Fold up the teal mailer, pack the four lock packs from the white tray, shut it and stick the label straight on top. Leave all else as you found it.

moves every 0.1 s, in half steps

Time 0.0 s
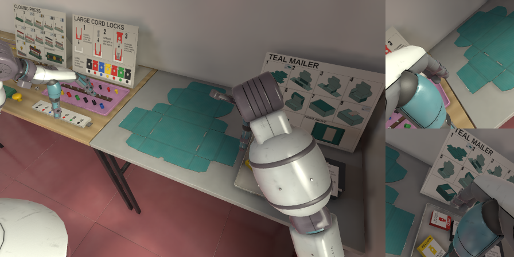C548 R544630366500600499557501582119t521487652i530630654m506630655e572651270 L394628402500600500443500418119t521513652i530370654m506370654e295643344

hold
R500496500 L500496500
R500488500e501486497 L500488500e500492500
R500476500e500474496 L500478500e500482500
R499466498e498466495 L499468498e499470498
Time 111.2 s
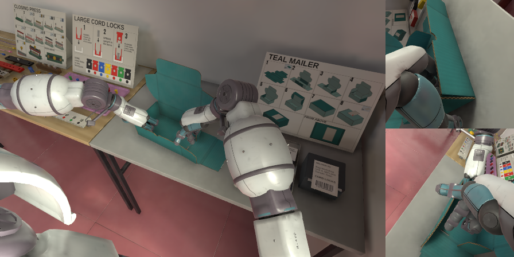C548 R500652374500600500409500541000t573603613i524573657m508555593e544626261 L444675418505588548405490528046t521474653i530406655m506409654e305613390

Rt460455490 Li500501500
Rt460455489 Li499502499
Rt458453488 L500502500i499503499
Rt460455489 Li500502500
Rt460454489
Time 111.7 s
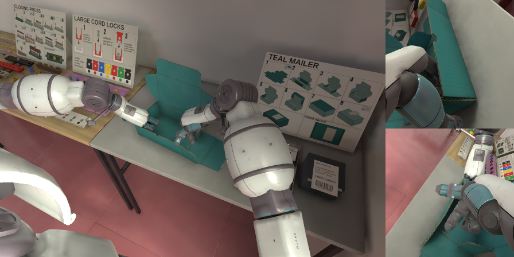C548 R500652374500600500409500541000t573604613i524573657m508555593e544625261 L444675418505587548405490528045t521474653i530409655m506409654e305613390

Rt461455489
Rt458453488 L501498502
Rt458453488
Rt460455490
Rt459453487
Rt460455489
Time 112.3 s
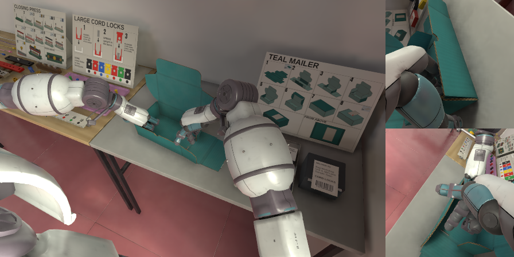C548 R500652374500600500409500541000t573604613i524573657m508555593e544625261 L444674418505587548405490528045t521474653i530409655m506409654e306613391

Rt459453488 L500498500
Rt458453488 L500466496
Rt460455490 L500424491t500501500i500499500m500499500
Rt458453488 L511404486488506503500t500505500i500496500m500496500
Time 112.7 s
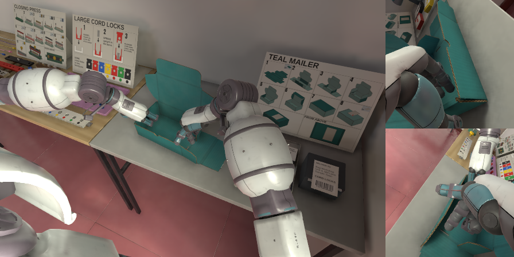C548 R500652374500600500409500541000t573604613i524573657m508555593e544626261 L444665417506588548405491528046t521475653i530409655m506409654e305611392

Rt461455489 L524416481474512505500t500506500i500495500m500495500
Rt459453488 L540444482458520510500
Rt459453488 L551478482448524512500
Rt458453488 L553518486451524513500
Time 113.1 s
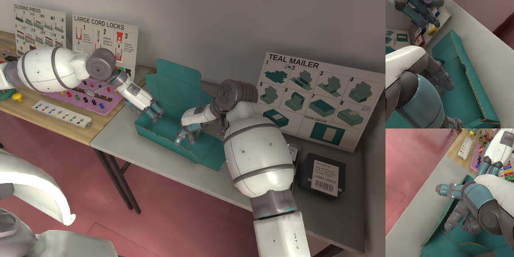C548 R500652374500600500409500541000t573604613i524573657m508555593e543625261 L452656412505598521410495544055t521480653i530404655m506404654e315604400

Rt459453488 L546556486460520513500
Rt460455489 L529580492476512510500
Rt461455489 L511588495491504508500e536528493
Rt458453488 L498576496500500504500
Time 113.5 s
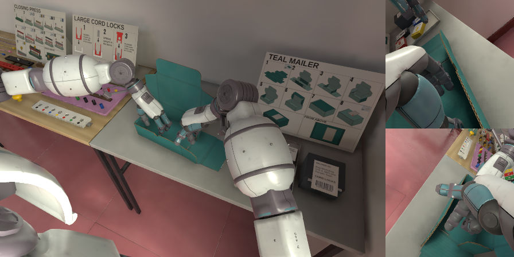C548 R500652374500600500409500541000t573604613i524573657m508555593e544625261 L457672410498600506414495551056t521480653i530404655m506404654e328610401

Rt458453488 L498556495
Rt460455490 L498546495
Rt459453487 L499540498
Rt458453488 L497534499
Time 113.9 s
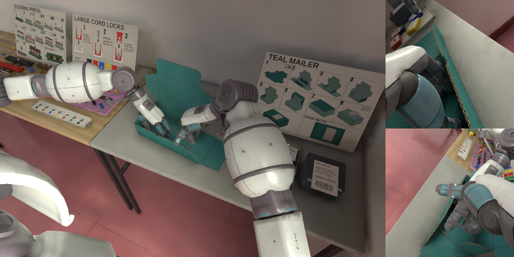C548 R499651374500600500409500541000t573604613i524573657m508555593e543625261 L457678409500600506414497551054t521480653i530407654m506404654e328613399

Rt459453488 Li499497501
Rt460455489 Li500495501
Rt461455489
Rt458453488 Li500493502
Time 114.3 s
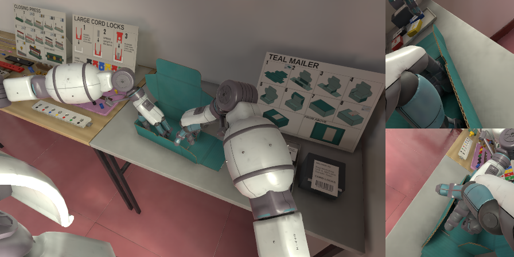C548 R499652374500600500409500541000t573604613i524573657m508555593e543625261 L457678409501600505414499551054t521480653i529408653m506404654e328613399

R494510496500504500500t460454489 Lt501500500i500492502
R475540478500514500500t460454489 Li501492502
R464572468500520500500t459453488 L495530502i501491502
R474594476500516500500t460455490 Li501490502
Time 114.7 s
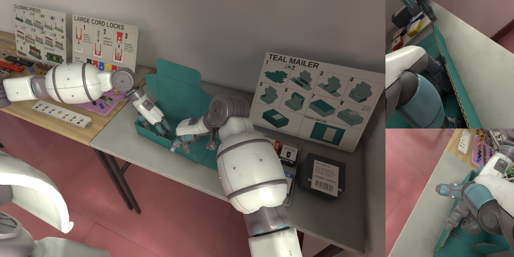C548 R494662369500600500413500550000t573604613i524573657m508555593e541628254 L457678409502600505414499551054t521480653i530407654m506404654e328613399

R497586497t459453488
R520552522t460454489 Li501489502
R534516538t460454489
R532500547t458453488 Li501488502
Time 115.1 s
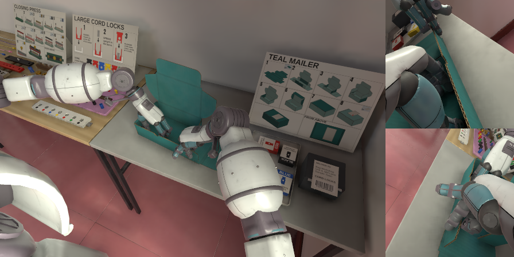C548 R498671373500600500414500551000t573604613i524573657m508555593e539631253 L457678409502600505414499551055t522480653i530406654m506404654e327613399

R523502547t460455490i501492498
R515500548t458453488i502490498 Li501488502
R508500549t460455488i502489497
R499500548500502500500t460454489i502488497 Li501487502
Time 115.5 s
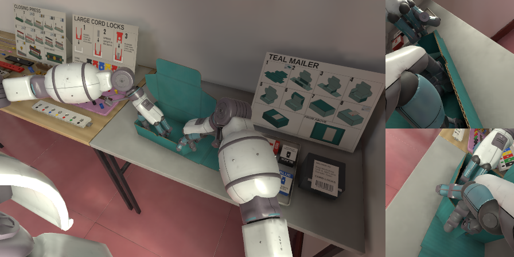C548 R500671381500600500414500551000t572603613i524570656m508555593e538632262 L457678409502600505414499551055t522480653i530406655m506404654e327613399

R494502546t459453488i502488497
R486502543t460455490i502489497 Li501486501
R482502538503500501500t458453488i502488496
R477502532504500505500t460454489i502487496 Li501485501
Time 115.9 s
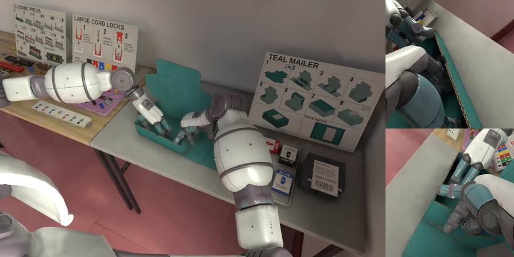C548 R497671389499600500414499551000t572603614i525566656m508555593e535634270 L457678409502600504414499551055t522480653i530406655m506404654e327613399

R476502524505500507500t461455488i503485495
R474500520506500508500t460455488 Li501485501
R471502519506500508500t458453488i503484495 Li501484501
R470502515504500509500t460455490i503484494
